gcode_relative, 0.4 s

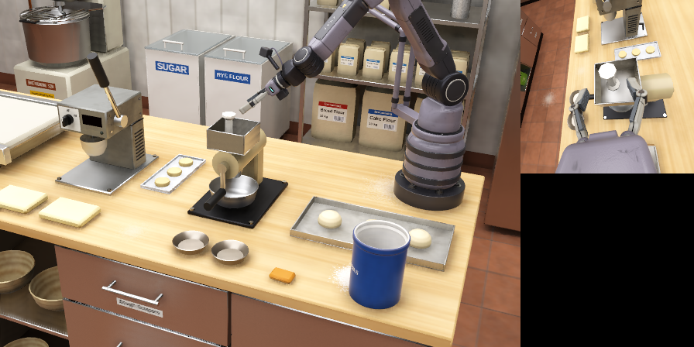R 544 -100 1219, 61 -47 -64, -61 -79 0, 62. Camera 1126 1330 1801, -36 -82 -45, -92 39 2

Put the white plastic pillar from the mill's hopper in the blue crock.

G91 G1 X4.2 Y-3.8 Z-4.1 A0.0 B0.0 C0.0 S59.2
